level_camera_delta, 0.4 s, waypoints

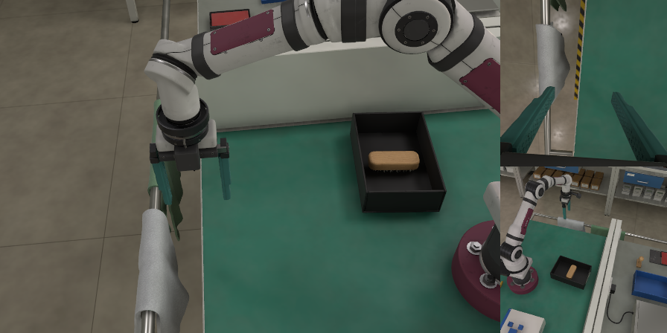R -112 630 523, -1 100 1, 100 1 7, 80. Camera 782, -3 74 67, 100 5 0

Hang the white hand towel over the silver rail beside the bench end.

done
